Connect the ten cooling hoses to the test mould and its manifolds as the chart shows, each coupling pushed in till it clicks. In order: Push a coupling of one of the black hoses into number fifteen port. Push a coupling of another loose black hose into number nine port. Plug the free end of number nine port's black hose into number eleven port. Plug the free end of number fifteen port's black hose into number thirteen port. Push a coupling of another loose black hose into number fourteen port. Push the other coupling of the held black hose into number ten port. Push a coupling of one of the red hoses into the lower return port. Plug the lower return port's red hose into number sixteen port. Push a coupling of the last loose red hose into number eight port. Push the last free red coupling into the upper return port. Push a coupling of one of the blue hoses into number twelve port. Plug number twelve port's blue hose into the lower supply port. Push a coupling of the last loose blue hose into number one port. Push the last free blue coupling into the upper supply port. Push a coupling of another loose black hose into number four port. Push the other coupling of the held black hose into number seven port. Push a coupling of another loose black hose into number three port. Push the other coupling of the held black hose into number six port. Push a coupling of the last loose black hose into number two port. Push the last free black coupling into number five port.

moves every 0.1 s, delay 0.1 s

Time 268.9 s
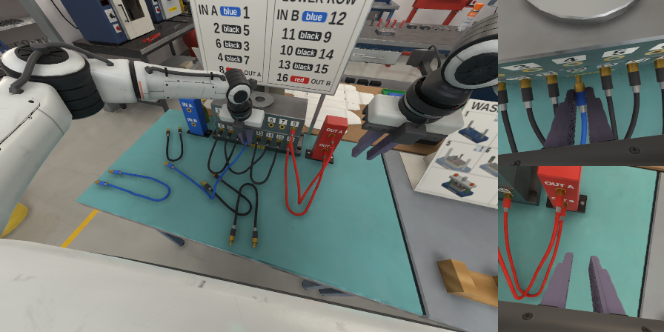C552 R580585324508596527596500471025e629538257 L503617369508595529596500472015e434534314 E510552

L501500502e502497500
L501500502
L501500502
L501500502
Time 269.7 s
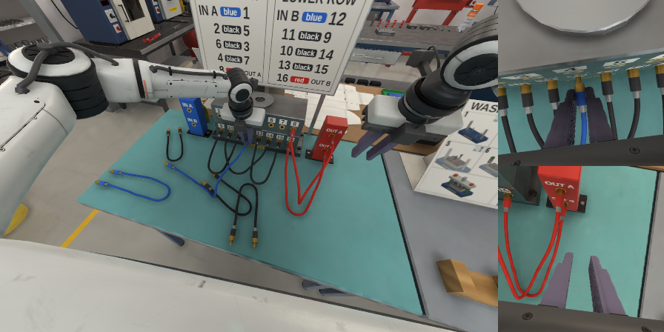C552 R580585324508596527596500472025e629538257 L504617371508595529596500472015e436534314 E510552

L501500504
L501500505
L501500505
L501500504
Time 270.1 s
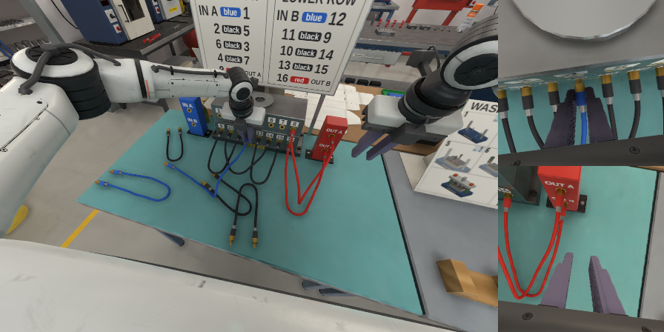C552 R580585324508596528596500472025e629538257 L504617372508595529596500472015e437534315 E510552

L501500504
L502500505
L502500506
L502500507
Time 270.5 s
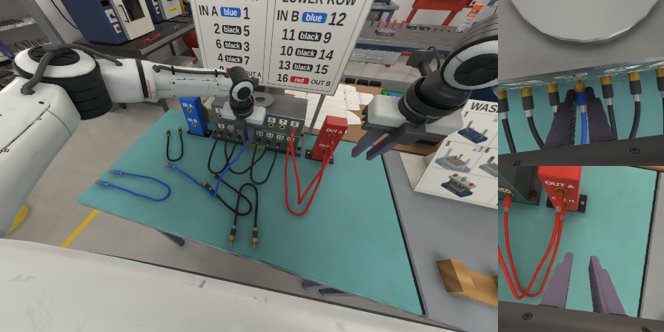C552 R580585324508596528596500471025e629538257 L505617372508596528596500472015e437534315 E510552

L502500507
L502500508
hold
L503500509
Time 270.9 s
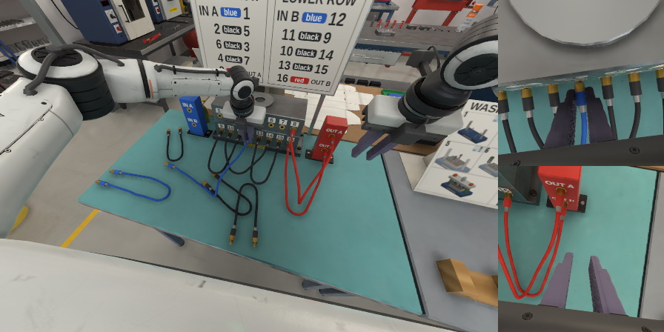C552 R580585324508596528596500472025e629538258 L505617372508596528596500472015e438535315 E510552

L503500510
L503500510
L503500508
hold
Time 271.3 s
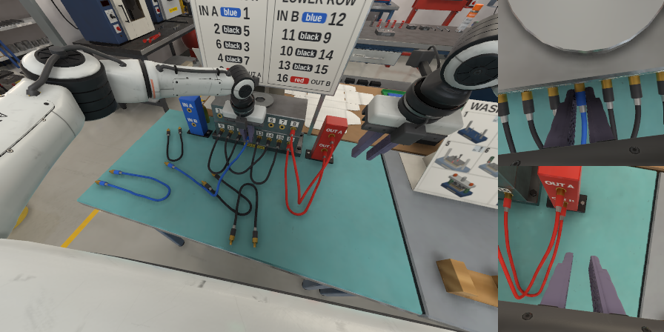C552 R580585324508596528596500472025e629538258 L505617373508596528596500472015e439535315 E510552

hold
hold
L502500503
L501500500
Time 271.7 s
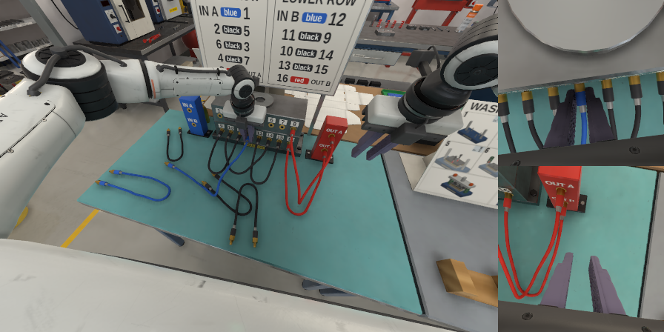C552 R580585324508596528596500472025e629538257 L505617373508596529596500472015e438535315 E510552

L500500498
L500499497
L500499497
hold
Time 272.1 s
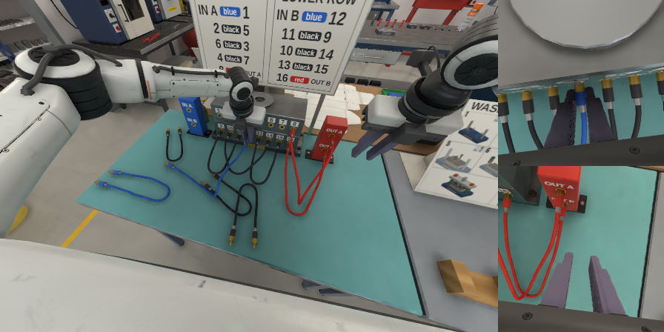C552 R580585324508596527596500472025e629538257 L505617373509595530596500472015e437535314 E510552

hold
L501499498500500500514
L501499499500500500510
hold
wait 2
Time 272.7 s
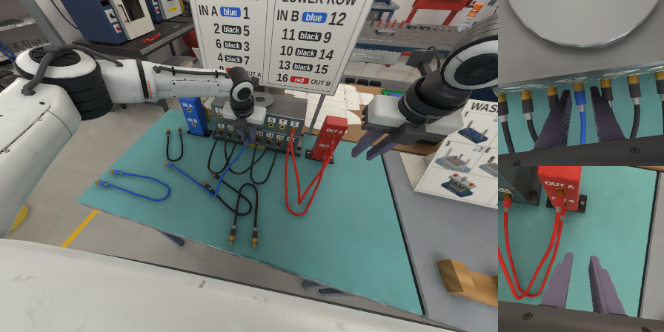C552 R580585324508596527596500472025e629538257 L505617372509595530596500472025e437535315 E510552

hold
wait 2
L499497499
L498492497
L497484494
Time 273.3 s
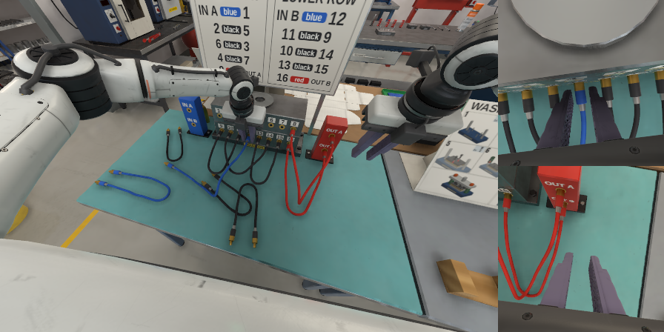C552 R580585324508596527596500472025e629538257 L505615372509595530596500472025e436534314 E510552

L495478491499499500500e492485498
L490474489499498500500
L484475487500497500500
L478480486500495500500
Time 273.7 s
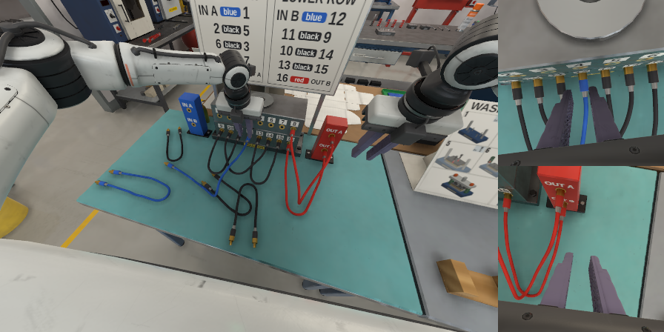C552 R580585324508596527596500472025e629538257 L500605367508595530597500475025e429527313 E510552

L474486486499492500500
L472491487499490500500
L471495489500488501500e480491492
L472499491500485501500
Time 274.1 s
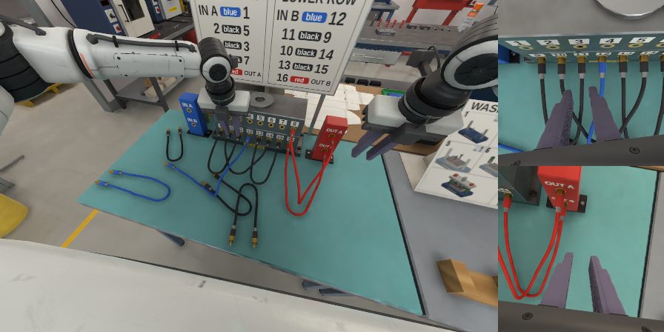C552 R580585324508596527596500472025e629538257 L488600362503595531599500489025e419523309 E510552

L473502492499483500500
L472504492499483500500
L472504492500483500500
L472503492500483500500
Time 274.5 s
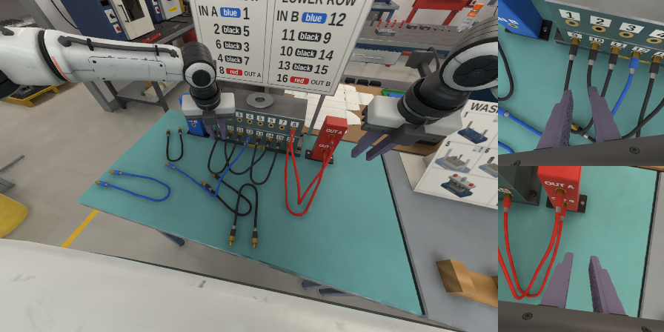C552 R580586324508596527596500472025e629538257 L476602358496595531599499515025e412523306 E510552

L472503492499483501500e488498493
L473504492499483501500
L473504492500483500500
L474503492500483500500
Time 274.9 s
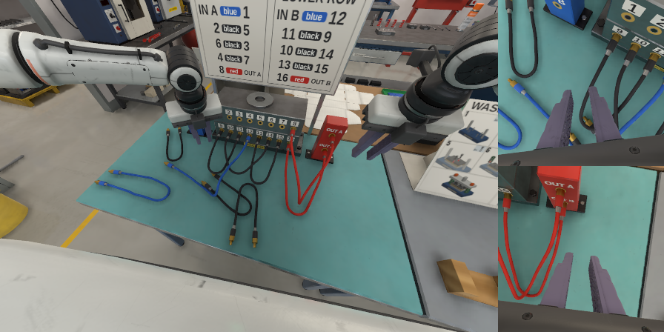C552 R580585324508596527596500472025e629538257 L464602355488595529592500540025e406523303 E510552

L474503491499483500500
L473503492500483500500
L473504492500483501500e489499493
L473504492500483501500
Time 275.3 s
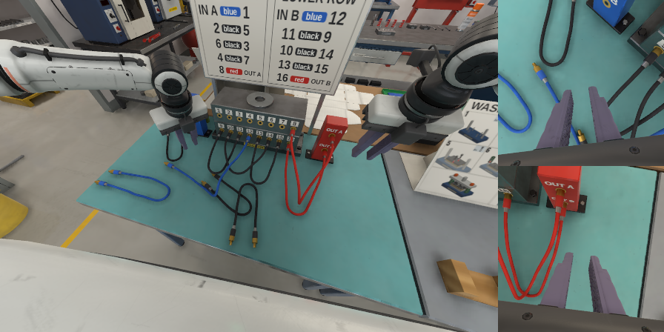C552 R580585324508596527596500472025e629538257 L452604351481595524578500563025e401524300 E510552

L473505492500483500500
L472510493499483500500
L473514495499484500500
L476519497500485500500
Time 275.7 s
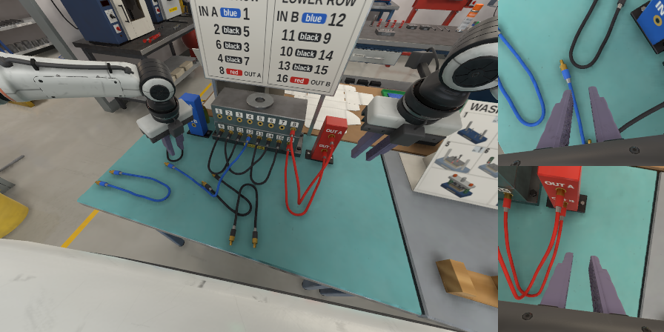C552 R580586324508596527596500472025e629538257 L440609348475595518559500580025e396526296 E510552

L479524500500488501500
L483526502500492501500
L488524502500495500500e499506500
L493517501
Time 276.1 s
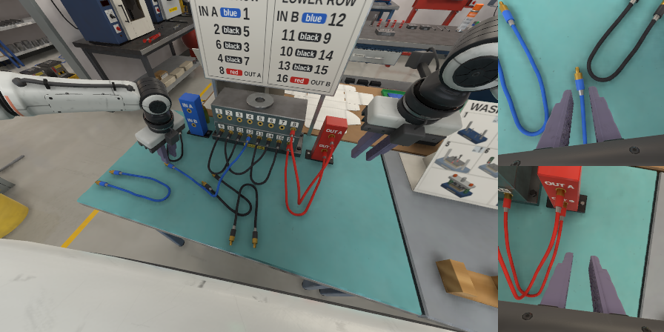C552 R580586324508596527596500472025e629538257 L433619348473595514548501588025e394530296 E510552

L498510501
L500505501
hold
hold
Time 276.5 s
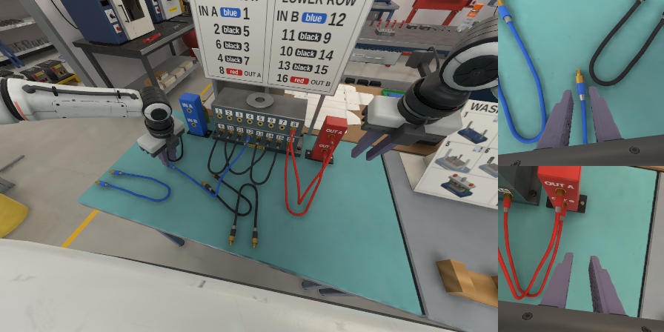C552 R580586324508596527596500471025e629538257 L432622349473595514547500588025e395531296 E510552

L499501500
L498504501
L496510501
L496514501
L495515501
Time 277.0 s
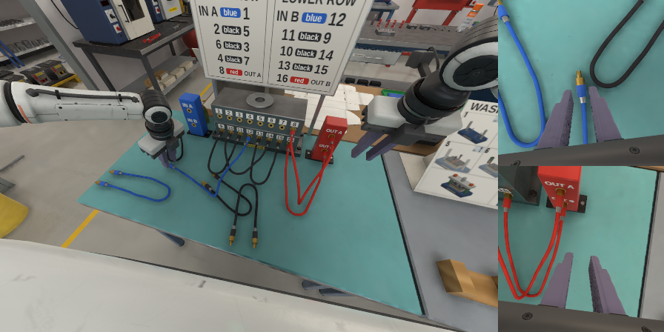C552 R580586324508596527596500472025e629538257 L431626349473595514547501588025e395533296 E510552

L495514502
L496511501
L498507500
L498504500
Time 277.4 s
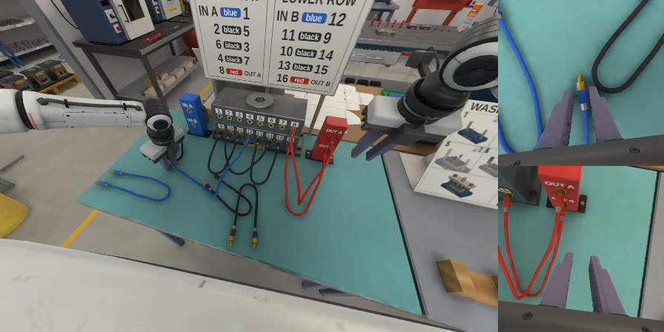C552 R580586324508596527596500472025e629538257 L429631350473595514547501588025e395535296 E510552

L498503500
L499502500
L499502501
hold
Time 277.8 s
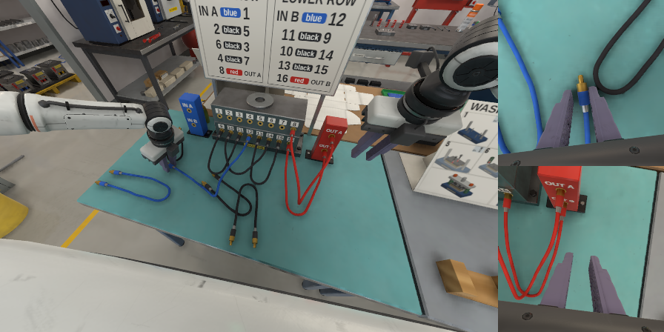C552 R580586324508596527596500472025e629538257 L428632350473595514547500588025e394536297 E510552

hold
hold
L500502500501500500475
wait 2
L500502502
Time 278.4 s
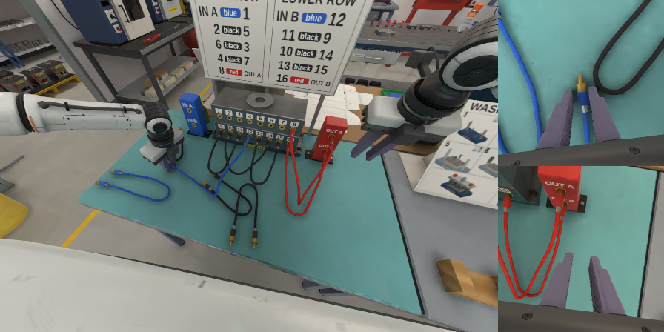C552 R580586324508596528596500472025e629538257 L428632350473595515547500588015e394536296 E510552

hold
hold
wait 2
L500498500
L500493501500501500500
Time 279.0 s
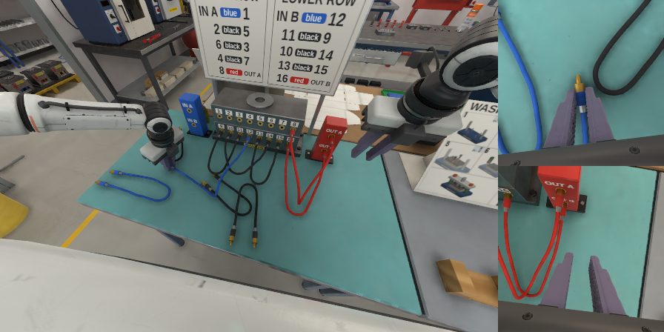C552 R580586324508596527596500472025e629538257 L428632350473595515547500588015e394536296 E510552

L501484501500502500500
L501478501500503500500
L501478503500507500500e497489496
L502483505499511500500
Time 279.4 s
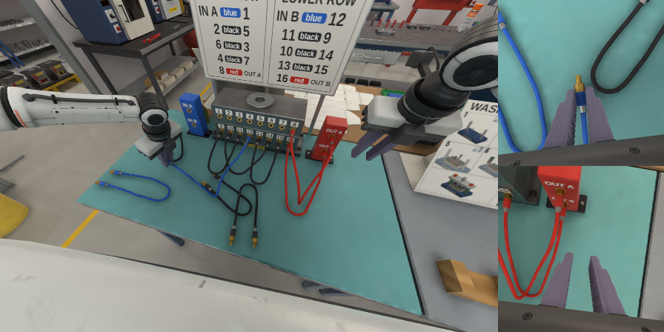C552 R580585324508596527596500471025e629538257 L429623351474595517553499585015e392532294 E510552

L503488507499515500500
L503491508500517500500
L503493509500517500500
L503493509500518500500
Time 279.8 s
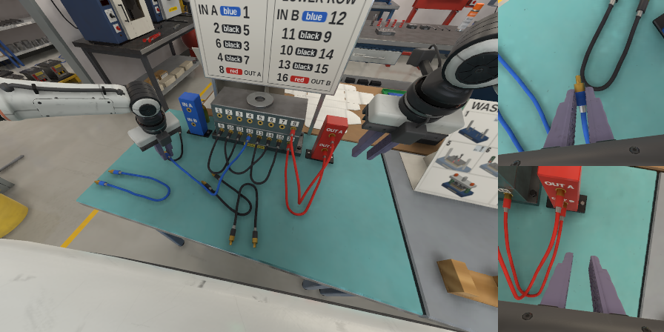C552 R580585324508596527596500472025e629538257 L430618354479595522572500569015e391530292 E510552

L503493509500518500500
L503493509501518500500
L503494509501518500500e496496495
L504495510500518500500
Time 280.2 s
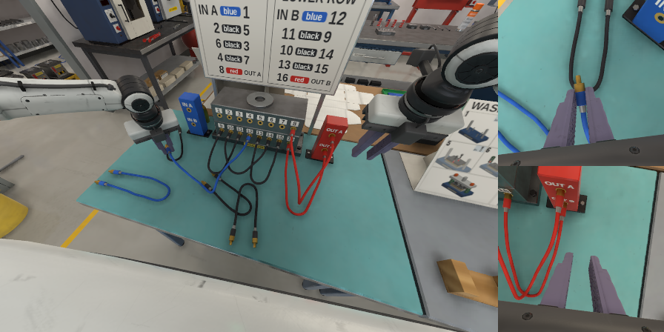C552 R580585324508596527596500472025e629538257 L431616358486595528588500547015e389529290 E510552

L505496511500518500500
L506498512500518500500
L506500513500518500500
L507502515500518500500
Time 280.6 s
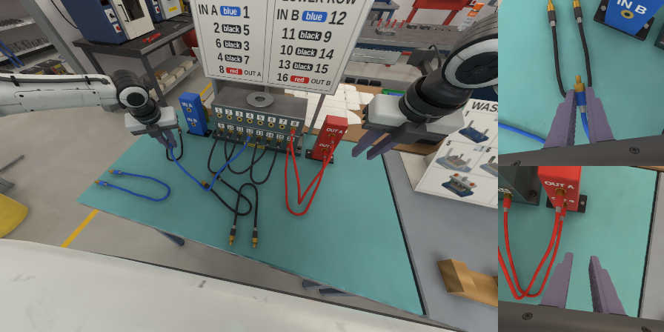C552 R580585324508596527596500472025e629538257 L434614363493595530598500521015e389529290 E510552

L509503515500518500500
L509502516501518500500
L509503516501518500500
L509503517500518500500
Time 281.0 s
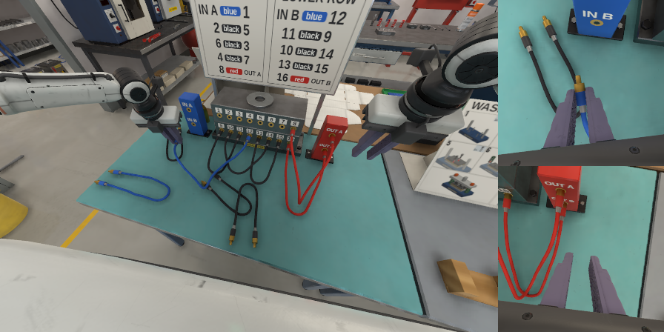C552 R580585324508596527596500472025e629538257 L437616370502595531600500493015e391531293 E510552

L509502519500516500500e512499511
L509502521500513500500
L509500524501509500500
L508500523500505500500
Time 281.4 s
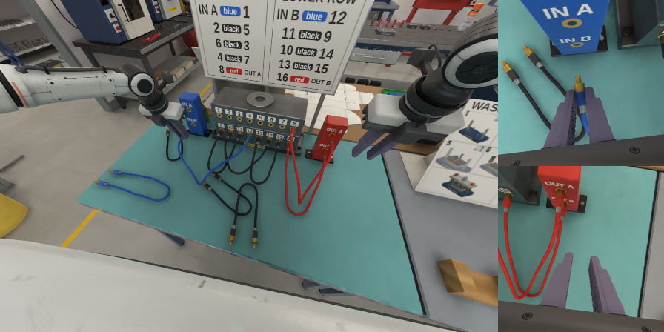C552 R580585324508596527596500471025e629538257 L441616379508595530596500474015e397532298 E510552

L505500517
L503499511
L502500505501500500500
L500500501
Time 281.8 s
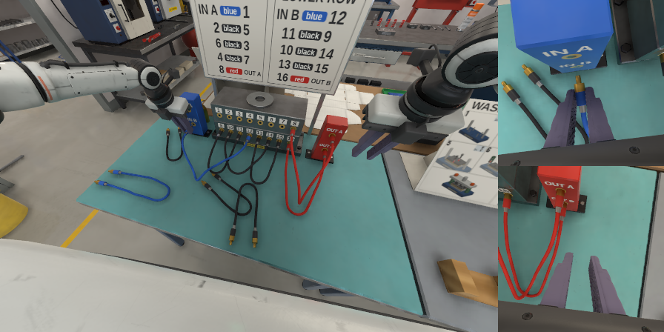C552 R580585324508596527596500472025e629538257 L443617385509595530596500472015e402533302 E510552

hold
hold
L500499500
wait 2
L501500502
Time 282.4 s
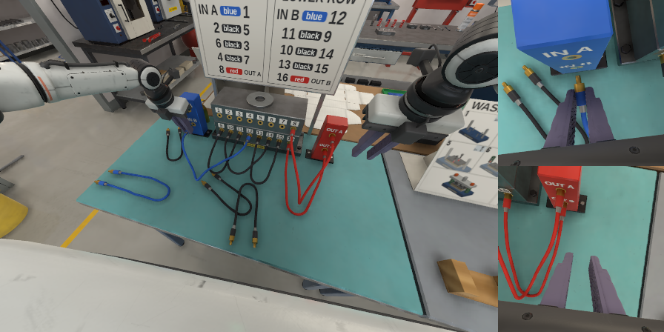C552 R580585324508596527596500472025e629538257 L443616385509595530596500472015e402533302 E510552

L501501504
L501501504
L501500504
L501500504
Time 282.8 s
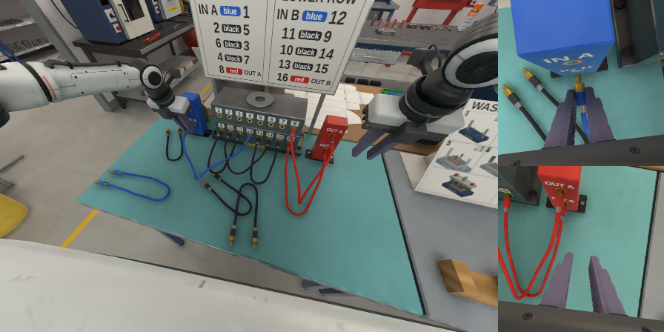C552 R580585324508596527596500472025e629538257 L444617386509595530596500472015e403533303 E510552

L501500503
L501500502
L501500502
L501500502
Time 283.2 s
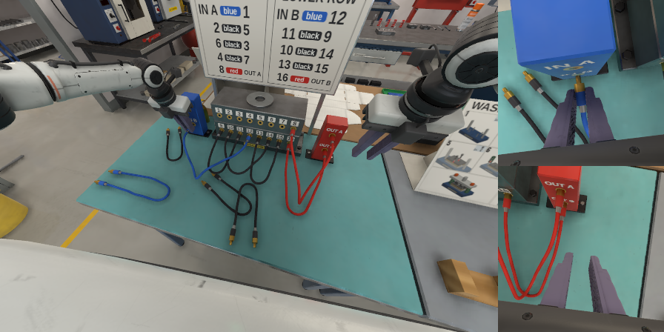C552 R580585324508596527596500472025e629538257 L444617388509595530596500472015e404534303 E510552

L501500502
L501500502
L501500502
L501500503
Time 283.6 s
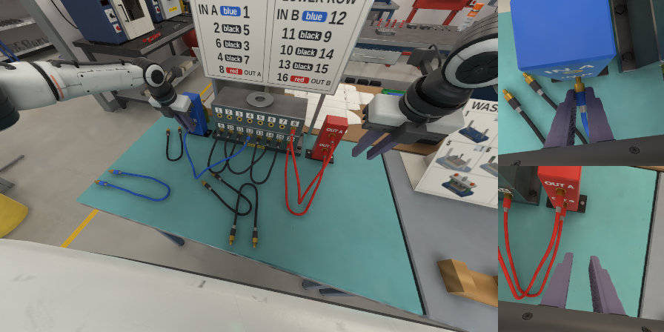C552 R580585324508596527596500472025e629538257 L444617388509595530596500472015e405534304 E510552

L501500503
L501500503
L501500504
L501501505
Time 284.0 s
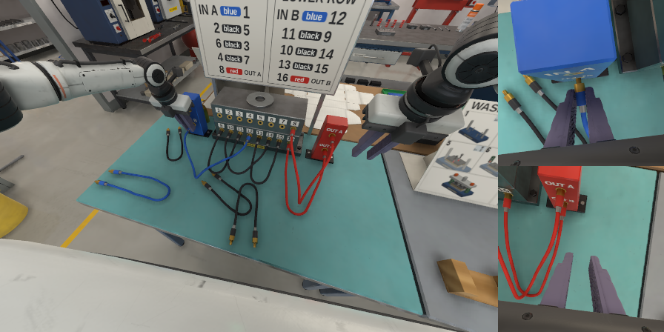C552 R580585324508596528596500472025e629538257 L444617389509595529596500472015e406534305 E510552

L501501505
L501501505
L501501506
L502501506
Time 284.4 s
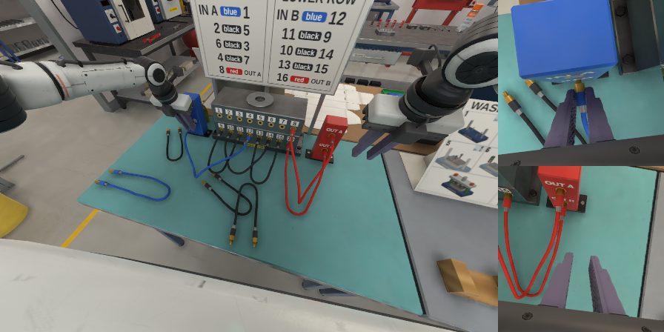C552 R580585324508596528596500472025e629538258 L445617390509595529596500472015e407534305 E510552

L502501506
L502501507
L502501508
L503501508
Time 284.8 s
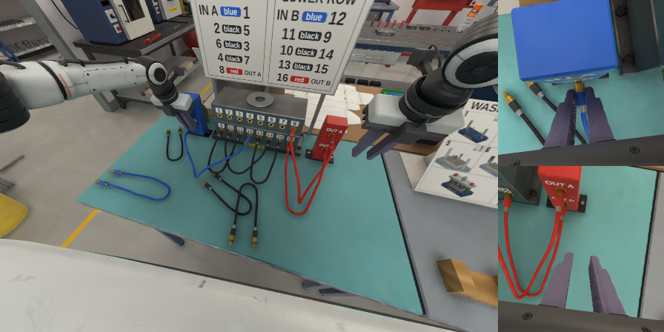C552 R580585324508596528596500472025e629538258 L445617390508595529596500472015e408535306 E510552

L503500509
L503500510
hold
L502500507
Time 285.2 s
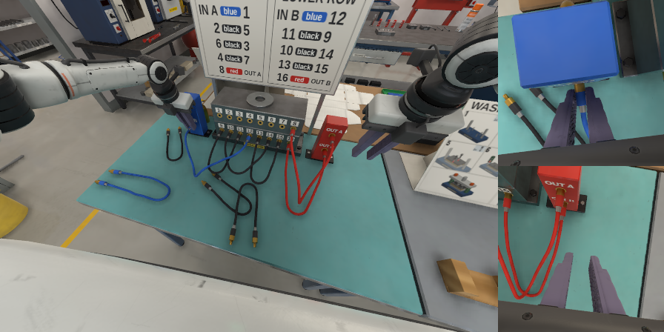C552 R580585324508596528596500472025e629538258 L445617391508596528596500472015e408535306 E510552

hold
hold
L501500503
L500500499
L500500498
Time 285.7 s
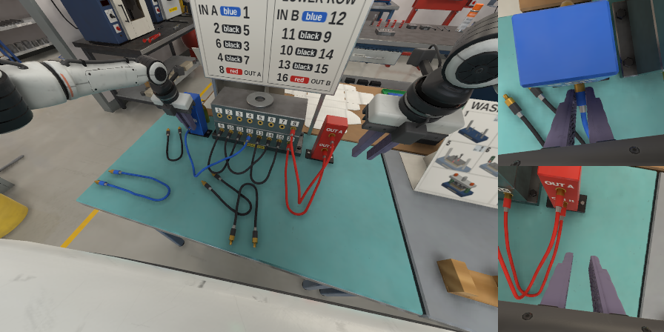C552 R580585324508596527596500472025e629538257 L445617390509595530596500472015e407535305 E510552

L500500497
hold
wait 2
L500500498499500500514
L500500499499500500510
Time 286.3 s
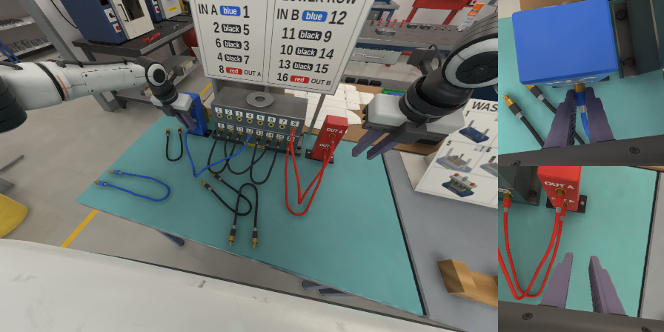C552 R580585324508596527596500472025e629538257 L445617390509595531596500472015e406535305 E510552

L500500500
hold
hold
hold
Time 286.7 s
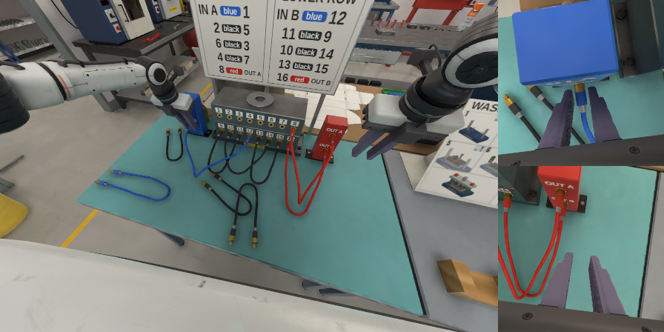C552 R580585324508596527596500472025e629538257 L445617391509595530596500472026e407535305 E510552

hold
hold
L500496499
L499490497
L497483494e493487495
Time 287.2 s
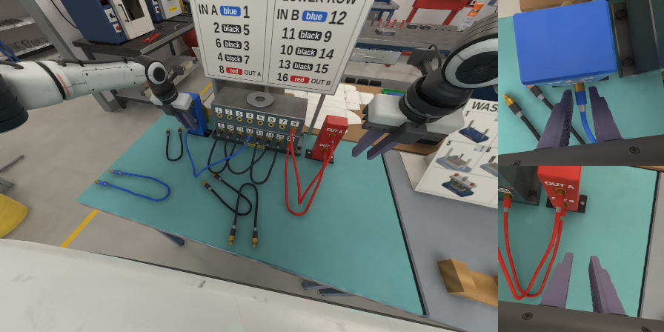C552 R580585324508596527596500472025e629538257 L445615390509595530596500472025e406534304 E510552

L496478490500499500500
L491476485500496500500
L485477481500494500500
L481481478499491500500
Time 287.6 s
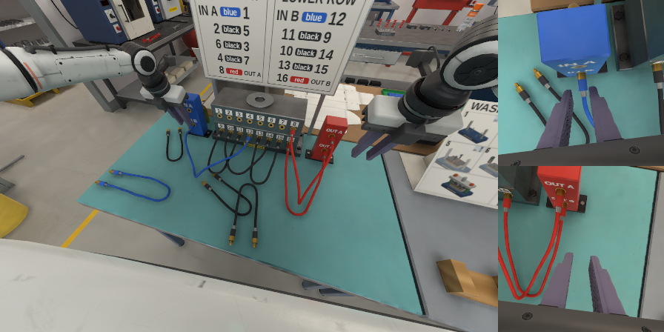C552 R580585324508596527596500472025e629538257 L441605384507595531597500477025e399528299 E510552

L480487476499489500500
L479493478500487500500
L479497481499486500500
L480501484499485500500
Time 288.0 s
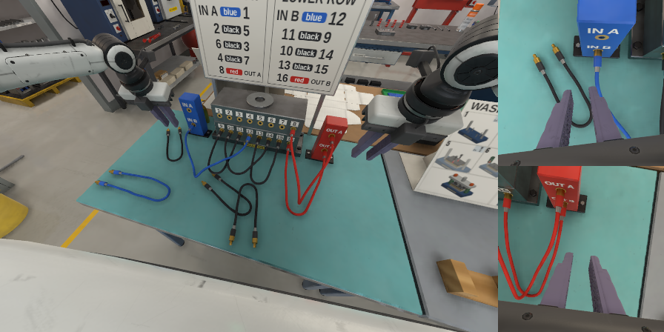C552 R580585324508596527596500472025e629538257 L432601374501595531600500496025e390526291 E510552

L481504485499484500504
L482505486500483500500e492498491
L482505486500482500500
L482505486499483500500
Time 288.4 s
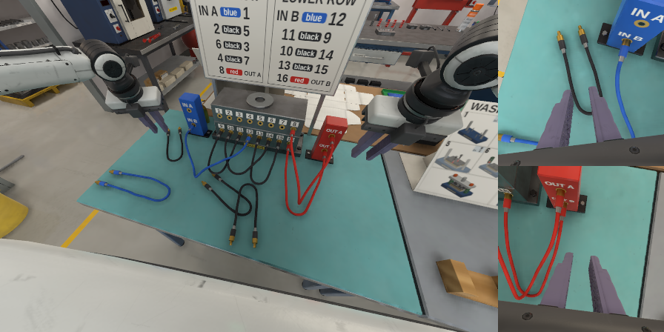C552 R580586324508596527596500472025e629538257 L424603368493595531597500522025e386527286 E510552

L481505486499483500503
L482504487500483500500
L482504487500483500500
L481504487500483501500
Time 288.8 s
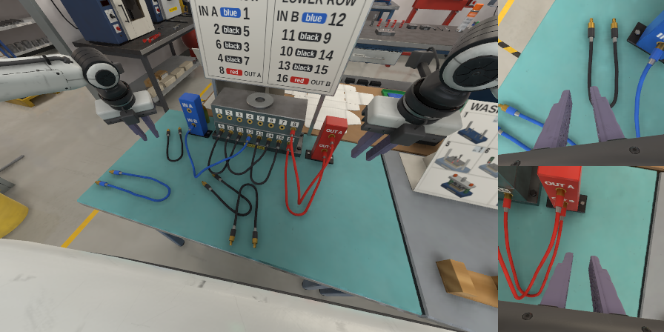C552 R580586324508596527596500472025e629538257 L415605362486595528588499547028e383528283 E510552

L481505487499483501500
L482506486499483500500
L482506486500483500500
L482504486500483500500
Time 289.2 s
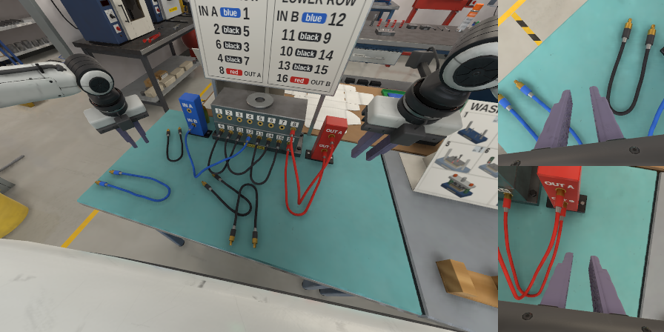C552 R580586324508596527596500472025e629538257 L407608356479595523573500568028e380530279 E510552

L482504486500483500503
L482504487500483500500
L481505486500483500504e497500494
L481505486500483500500
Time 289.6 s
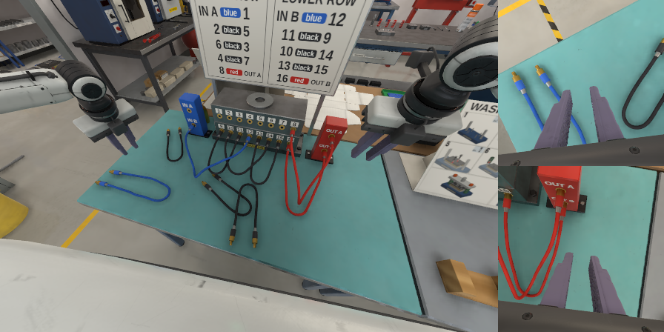C552 R580585324508596527596500471025e629538257 L399609350474595517553500585029e378530276 E510552

L481505486500483500500
L481505487499483500500
R500500500 L482506488499483500500
L483510489500485500500
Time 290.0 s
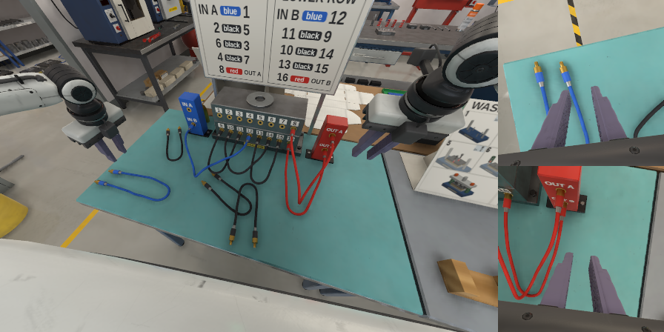C552 R580585324508596527596500472025e629538257 L391611344471595509529500596032e376531273 E510552

L483514491500489500500
L486518495500493501500
L490520498500496501500
L494516500
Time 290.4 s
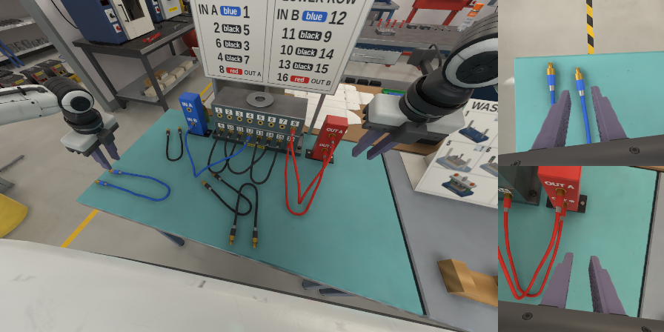C552 R580585324508596527596500472025e629538257 L385618342469595505517500599032e376533272 E510552

L497510500
L498504501
L499501500
hold
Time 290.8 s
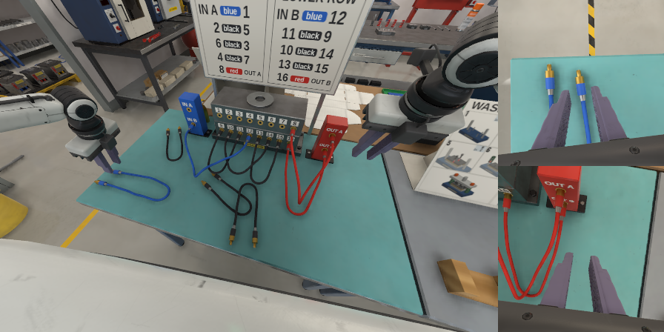C552 R580585324508596527596500472025e629538257 L384621342469595505517500599032e376534273 E510552

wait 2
L500502501
L499505501
L497509500
L495512500500499499500
